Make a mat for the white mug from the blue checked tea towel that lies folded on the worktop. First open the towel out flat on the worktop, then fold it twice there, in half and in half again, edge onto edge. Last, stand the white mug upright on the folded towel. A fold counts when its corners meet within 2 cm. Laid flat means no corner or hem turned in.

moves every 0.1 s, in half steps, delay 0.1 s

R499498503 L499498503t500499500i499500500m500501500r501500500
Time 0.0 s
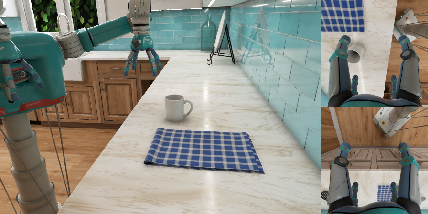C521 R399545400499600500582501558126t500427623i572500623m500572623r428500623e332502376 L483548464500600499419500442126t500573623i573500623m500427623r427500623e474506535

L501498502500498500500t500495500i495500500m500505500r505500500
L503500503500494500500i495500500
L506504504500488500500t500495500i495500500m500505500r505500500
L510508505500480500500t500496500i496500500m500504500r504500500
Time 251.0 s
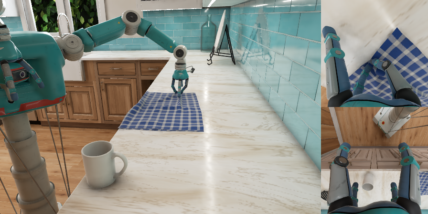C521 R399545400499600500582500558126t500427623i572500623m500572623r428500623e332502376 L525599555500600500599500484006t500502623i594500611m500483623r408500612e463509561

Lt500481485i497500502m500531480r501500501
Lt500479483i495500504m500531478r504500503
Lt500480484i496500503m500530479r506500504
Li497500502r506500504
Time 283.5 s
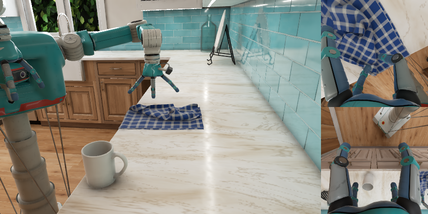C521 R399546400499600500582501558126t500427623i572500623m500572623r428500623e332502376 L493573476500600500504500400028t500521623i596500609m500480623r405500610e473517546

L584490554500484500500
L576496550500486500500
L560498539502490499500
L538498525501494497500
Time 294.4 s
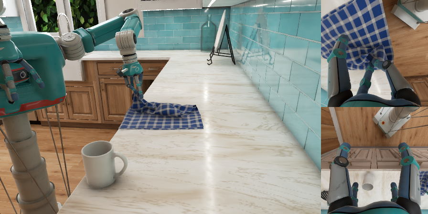C521 R399546400499600500582501558126t500427623i572500623m500572623r428500623e332502376 L472577487513599503405514471000t500501622i575500622m500492629r422500621e466507556

L467534448499538492500
L471526459498530494500e526544459
L477518470499522496500t500478483
L485510482499514496500
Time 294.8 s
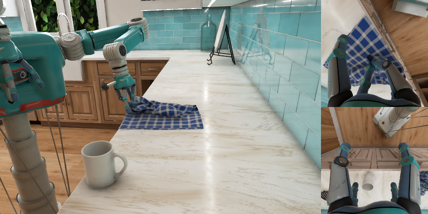C521 R399545400499600500582501558126t500427623i572500623m500572623r428500623e332502376 L466585474519598498402519500000t500501622i575500622m500492629r422500621e474517543

L493502492
hold
hold
L494508489499504496500
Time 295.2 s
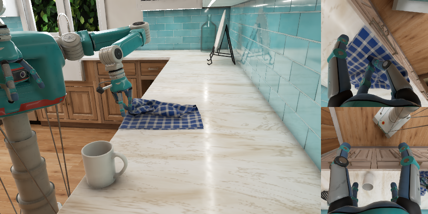C521 R399546400499600500582501558126t500427623i572500623m500572623r428500623e332502376 L464587472521598497402521506000t500501622i575500622m500491629r422500621e476520541

L489520474499508492500
L487526468501508489500
L489524468501506489500
L490520472499506490500
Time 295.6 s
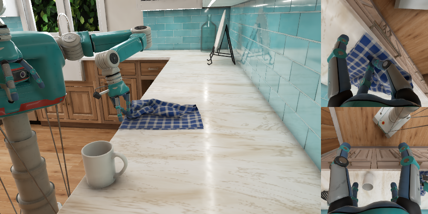C521 R399546400499600500582501558126t500427623i572500623m500572623r428500623e332502376 L462591467526597496404526510000t500501622i575500622m500491629r422500621e478526534

L490516476497504492500
L490514478497502492500
L492512482499500492500
L494506489
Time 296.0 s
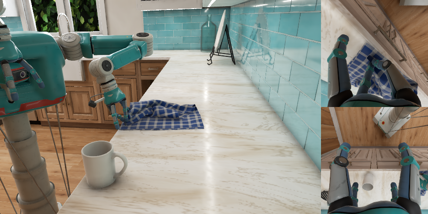C521 R399546400499600500582501558126t500427623i572500623m500572623r428500623e332502376 L460595461532595494406532512000t500501622i575500622m500491629r422500621e479532526

hold
hold
hold
hold
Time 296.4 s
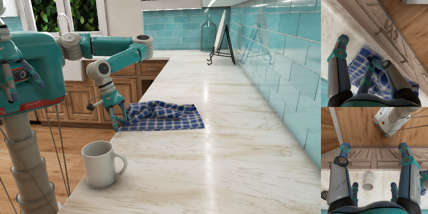C521 R399545400499600500582501558126t500427623i572500623m500572623r428500623e332502376 L460597460534594494407534512000t500501622i575500622m500491629r422500621e479534523

L501478504501498510500
L504454507502496518500
L506438504501496523500
L503434503502496525500
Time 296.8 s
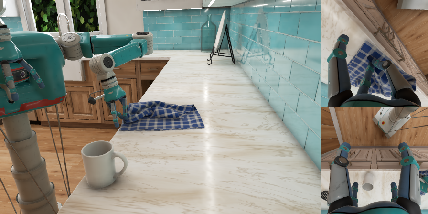C521 R399546400499600500582501558126t500427623i572500623m500572623r428500623e332502376 L460590460525597496404525511000t500501622i575500622m500491629r422500621e479530526

L504434501503498520500
L503438497503500516500
L502444493503500514500
L500452494502500512500
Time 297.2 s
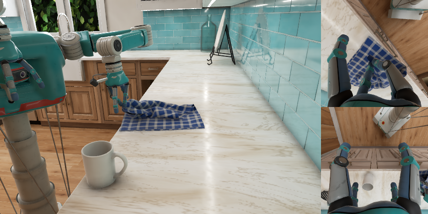C521 R399546400499600500582501558126t500427623i572500623m500572623r428500623e332502376 L461577460510599498401510510000t500501622i575500622m500491629r422500621e478523530

L499470498
L500488500
hold
hold
hold
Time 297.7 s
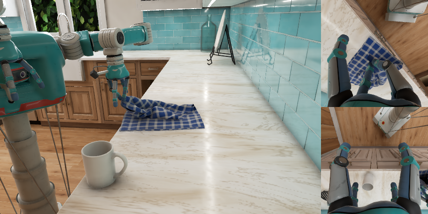C521 R399546400499600500582501558126t500427623i572500623m500572623r428500623e332502376 L461572459506600498401506510000t500501622i575500622m500491629r422500621e478520529

hold
hold
L498500501
hold
L501498502
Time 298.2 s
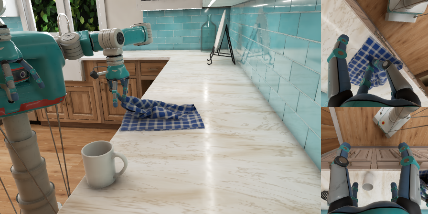C521 R399546400499600500582501558126t500427623i572500623m500572623r428500623e332502376 L461572459506600499401506510000t500501622i575500622m500491629r422500621e478521529

hold
hold
hold
hold
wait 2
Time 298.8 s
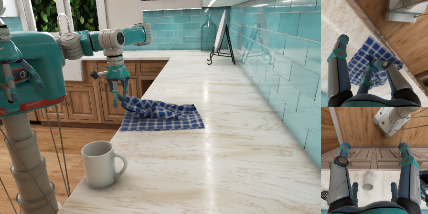C521 R399546400499600500582501558126t500427623i572500623m500572623r428500623e332502376 L461572459506600499401506510000t500501622i575500622m500491629r422500621e478521529

hold
hold
hold
hold
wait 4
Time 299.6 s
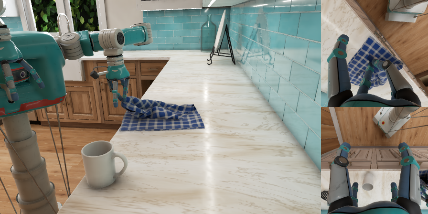C521 R399546400499600500582501558126t500427623i572500623m500572623r428500623e332502376 L461572459506600499401506510000t500501622i575500622m500491629r422500621e478521529

hold
hold
hold
hold
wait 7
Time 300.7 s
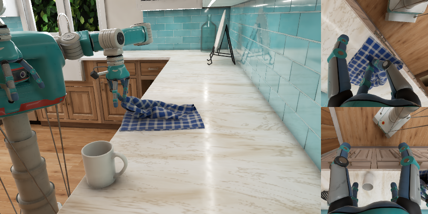C521 R399546400499600500582501558126t500427623i572500623m500572623r428500623e332502376 L461572459506600499401506510000t500501622i575500622m500491629r422500621e478521529

hold
hold
hold
hold
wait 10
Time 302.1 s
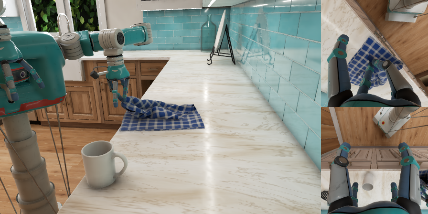C521 R399546400499600500582501558126t500427623i572500623m500572623r428500623e332502376 L461572459506600499401506510000t500501622i575500622m500491629r422500621e478521529

hold
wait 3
L496516495498498494500
L494538489498494488500
L493552486497492484500
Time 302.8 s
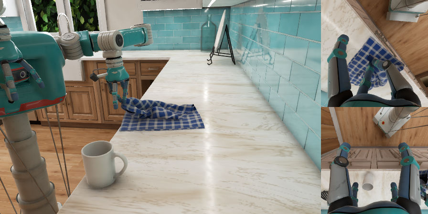C521 R399545400499600500582501558126t500427623i572500623m500572623r428500623e332502376 L461575458509600498401510508000t500501622i575500622m500491629r422500621e478521529

L495556485496492482500
L494552489498494482500
L495542491499496484500
L494536496499496485500
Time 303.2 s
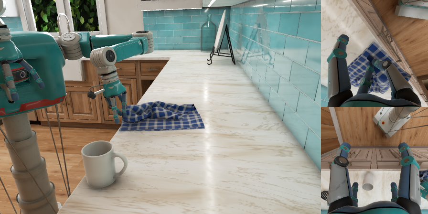C521 R399546400499600500582501558126t500427623i572500623m500572623r428500623e332502376 L460587455522597497403522503000t500501622i575500622m500491629r422500621e480529522

L495534498502498487500
L497530499502498487500e501516478
L497524499502498487500
L497512499
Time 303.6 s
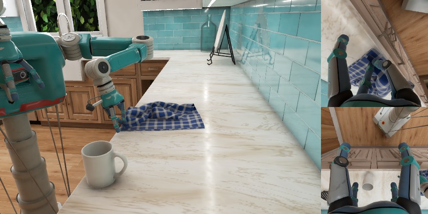C521 R399546400499600500582501558126t500427623i572500623m500572623r428500623e332502376 L460595454532595499405532501000t500501622i575500622m500491629r422500621e480534517

L498502501
hold
L499498503
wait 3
L495498498
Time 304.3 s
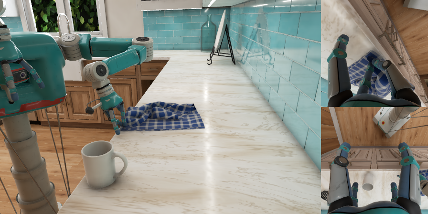C521 R399546400499600500582501558126t500427623i572500623m500572623r428500623e332502376 L460596454534594499406534501000t500501622i575500622m500491629r422500621e480535515

L492500496m500545466
L495498498t500487490i505500498m500534477r495500497
Lt500505498i512500494m500511490r490500494
Lt500517501i516500491m500490495r484500489
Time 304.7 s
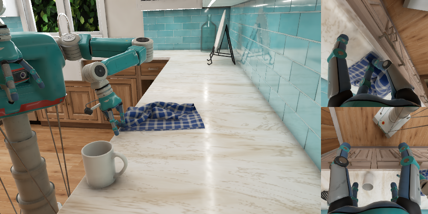C521 R399546400499600500582501558126t500427623i572500623m500572623r428500623e332502376 L459596453534594499406534501000t500501622i576500621m500491629r421500621e479536514

L498498501t500518501m500483496
Lt500519502i509500493m500482496r491500492
Lt500508501m500491499
Lt500502501i503500497m500498500
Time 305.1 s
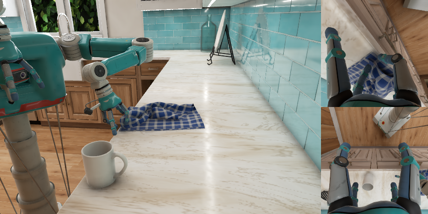C521 R399546400499600500582501558126t500427623i572500623m500572623r428500623e332502376 L459596453534594499406534501025t500519623i592500612m500481623r406500611e479536514

L496496501t500498500i503500497m500501501r498500499
L484488503i502500498
L472476503499498503500i505500496
L478454503496494512500
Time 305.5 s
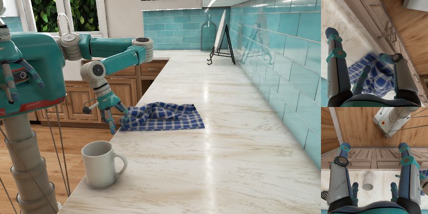C521 R399546400499600500582501558126t500427623i572500623m500572623r428500623e332502376 L457596453534594499406534501029t500521623i591500613m500479623r403500608e479536513

L497436503494488519500
L519430506493482523500
L534434505493476522500
L542450507493470517500
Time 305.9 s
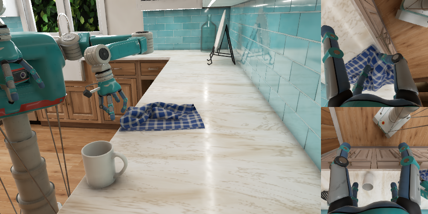C521 R399546400499600500582501558126t500427623i572500623m500572623r428500623e332502376 L457582454520598497403520489029t500521623i596500609m500479623r404500608e480529519

L549466508496468514500
L554476511498468511500
L556480510498466507500
L554480509498466507500
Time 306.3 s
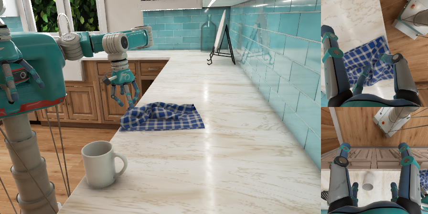C521 R399546400499600500582501558126t500427623i572500623m500572623r428500623e332502376 L469575456510599498407509465029t500521623i596500609m500479623r404500608e479523527

L554480509498466507500
L554482511498466507500
L554482511500466506500
L554484511500466506500
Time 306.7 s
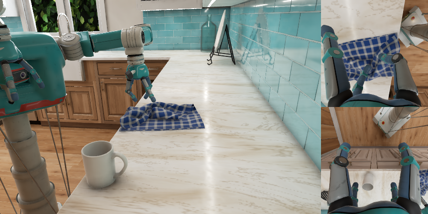C521 R399546400499600500582501558126t500427623i572500623m500572623r428500623e332502376 L481571458505600499419503442029t500521623i596500609m500479623r404500608e478522531

L554486511499466504500
L555488513499464504500
L557490512501464504500
L557492512501466502500
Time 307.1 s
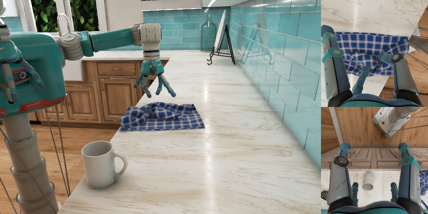C521 R399546400499600500582501558126t500427623i572500623m500572623r428500623e332502376 L493569460501600499438500422029t500521623i596500609m500479623r404500608e478521531

L555496513500466500500
L555498513500464500500
L555498513500466500500
L558498514500466500500
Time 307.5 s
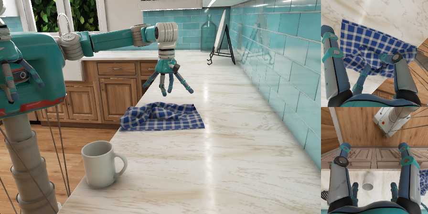C521 R399546400499600500582501558126t500427623i572500623m500572623r428500623e332502376 L506569463499600500461499408029t500521623i596500609m500479623r404500608e478522530

L558498514502464499500
L556500515501466497500
L556500515499466498500
L556498515499466498500
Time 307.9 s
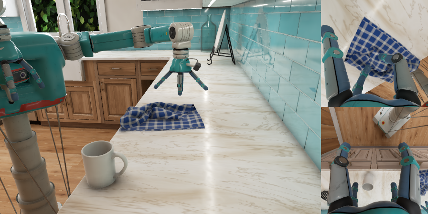C521 R399546400499600500582501558126t500427623i572500623m500572623r428500623e332502376 L519569466499600500487500401029t500521623i596500609m500479623r404500608e479523526

L551498512500468500500
L537498510500476500500
L522500507501486497500
L510498503501494497500
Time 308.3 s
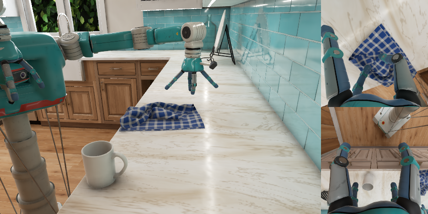C521 R399546400499600500582501558126t500427623i572500623m500572623r428500623e332502376 L529569468499600500508500400029t500521623i596500609m500479623r404500608e479524521

hold
L499496503
hold
L499498503t500499500m500501500
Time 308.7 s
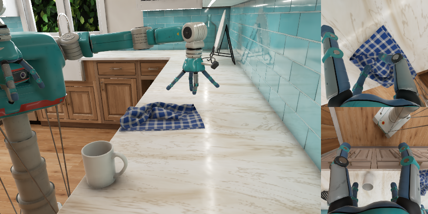C521 R399546400499600500582501558126t500427623i572500623m500572623r428500623e332502376 L530569468500600500509500400029t500521623i596500609m500479623r404500608e479524520

L496506506498506501500t500496499i499500500m500506498r502500501
L491516510498514501500t500499500i500500499m500501500r501500500
L484528516500524500500i501500499r499500500
L480538522500532500500i502500498
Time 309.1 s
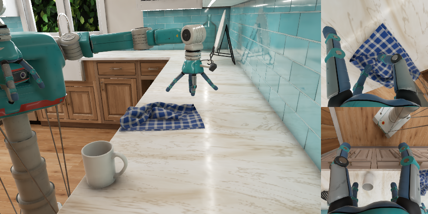C521 R399546400499600500582501558126t500427623i572500623m500572623r428500623e332502376 L528572470500600500502500400024t500519623i593500611m500482622r405500609e479525522

L481542524500536500500i502500498r499500500
L481544524500536500500i503500497
L480544522498534501500
L480538522498530501500i503500497
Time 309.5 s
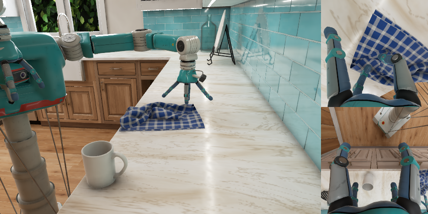C521 R399546400499600500582501558126t500427623i572500623m500572623r428500623e332502376 L524583474500600500475500403026t500520623i593500612m500481623r403500608e479527529

L484528516500524500500
L491516511500516500500
L496508506
hold
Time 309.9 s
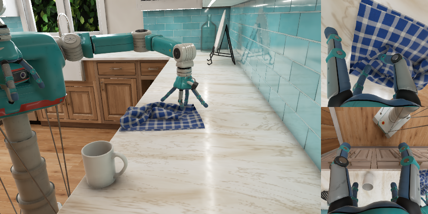C521 R399546400499600500582501558126t500427623i572500623m500572623r428500623e332502376 L522588477500600500460500408026t500520623i592500612m500480623r404500609e478528534

Li505500495
hold
L498498501500502500500t500499500i504500497m500501500
L496506499500508500500
L493518498500514500500i503500497e502502499
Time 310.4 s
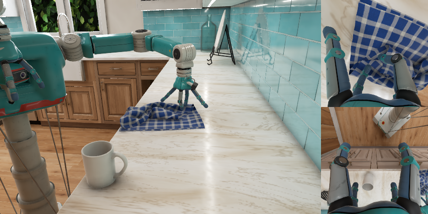C521 R399546400499600500582501558126t500427623i572500623m500572623r428500623e332502376 L521589477500600500459500409025t500519623i594500610m500481623r404500609e478528534

L490524497500518500500e501504497
L490526497500518500500i501500499
L493524498500512500500
L496518499500506500500t500501500m500499500
